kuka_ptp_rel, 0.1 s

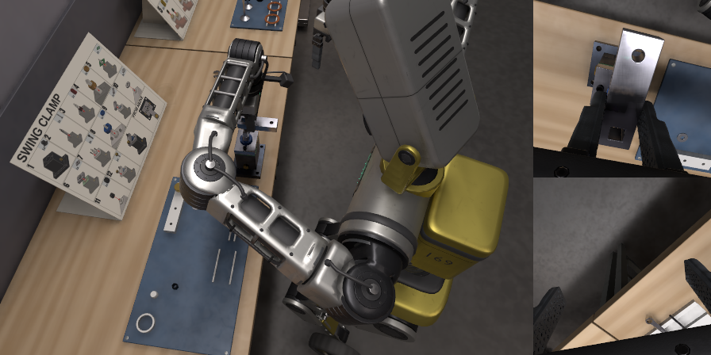R joints 0 103 20 121 -68 100 -130, 309 -361 234, 0 0 -100, 25 97 0, 110. L joints 105 -5 -94 74 -74 89 -83, 411 -103 180, 0 0 -100, -31 95 0, 30. Torso joints 346. Base. Camera 108 393 898, 24 -44 -87, -90 -44 -2

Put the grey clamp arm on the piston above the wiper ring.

R: PTP_REL {A1 -0.06, A2 0.05, A3 0.01, A4 -0.04, A5 0.01, A6 -0.05, A7 -0.03}
L: PTP_REL {A1 -0.49, A2 0.09, A3 -0.37, A4 0.30, A5 -0.38, A6 -0.49, A7 0.12}
L: GRIP(0.3)
